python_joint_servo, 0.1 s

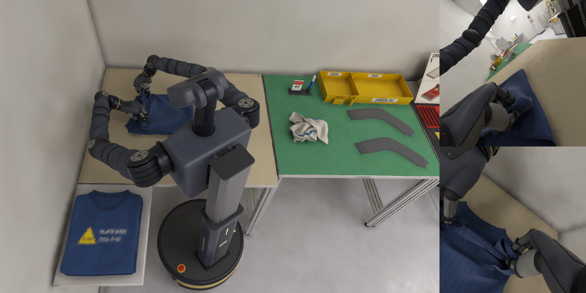R joints 74 13 -81 45 86 -58 -23, 684 -74 56, -12 -15 -98, 61 77 -19, 0, tips 16 41 123, 22 56 125, 4 55 125, -12 51 122, -28 52 110. L joints 57 15 -57 51 108 -91 -95, 529 34 54, -17 -28 -94, 50 80 -33, 2, tips 16 -42 123, 22 -59 126, 3 -59 125, -13 -54 122, -28 -54 109. Torso joints 719. Base. Camera -466 408 1338, 41 -39 -82, -60 -80 9
right.servo_j([1.292, 0.228, -1.419, 0.788, 1.495, -1.016, -0.400])
right.gripper.move(0.000)
right.move_thumb(0.016, 0.041, 0.123)
right.move_index(0.022, 0.056, 0.125)
right.move_middle(0.004, 0.055, 0.125)
right.move_ring(-0.012, 0.051, 0.122)
right.move_little(-0.028, 0.052, 0.110)
left.servo_j([1.003, 0.268, -1.002, 0.897, 1.886, -1.590, -1.660])
left.gripper.move(0.002)
left.move_thumb(0.016, -0.042, 0.123)
left.move_index(0.022, -0.059, 0.126)
left.move_middle(0.003, -0.059, 0.125)
left.move_ring(-0.013, -0.054, 0.122)
left.move_little(-0.028, -0.054, 0.109)
torso.move(0.719)
base.move(0.000, 0.000, 0.000)

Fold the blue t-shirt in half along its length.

right.servo_j([1.289, 0.190, -1.423, 0.728, 1.490, -1.020, -0.420])
right.move_thumb(0.017, 0.059, 0.115)
right.move_index(0.020, 0.045, 0.121)
right.move_middle(0.004, 0.050, 0.122)
left.servo_j([0.999, 0.250, -0.991, 0.831, 1.903, -1.617, -1.715])
left.gripper.move(0.000)
left.move_thumb(0.018, -0.057, 0.116)
left.move_index(0.021, -0.046, 0.121)
left.move_middle(0.004, -0.054, 0.123)
left.move_ring(-0.013, -0.053, 0.121)
